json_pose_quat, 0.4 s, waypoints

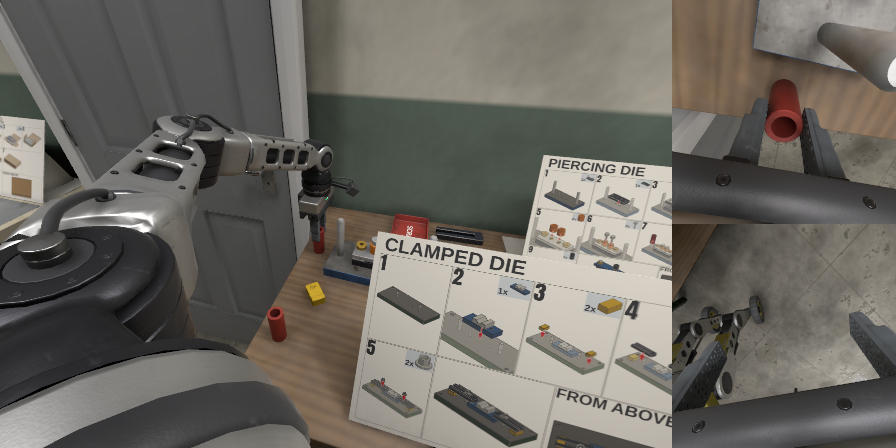R 305 -461 369, 0 0 -100, 0 -100 0, 110. L 432 570 63, 0 0 -100, -84 -54 0, 29. Base. Head 52 36. Camera 94 69 520, 50 64 -58, 79 -62 0
{"right": {"position": [0.305, -0.461, 0.369], "rotation": [0.000, 1.000, 0.000, 0.000], "gripper": 0.110}, "left": {"position": [0.432, 0.570, 0.063], "rotation": [0.001, 0.878, -0.479, -0.001], "gripper": 0.029}, "base": [0.000, 0.000, 0.000], "head": [0.904, 0.621]}

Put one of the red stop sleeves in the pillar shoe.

{"left": {"position": [0.431, 0.565, 0.122], "rotation": [0.001, 0.878, -0.479, 0.000], "gripper": 0.000}, "head": [0.903, 0.621]}
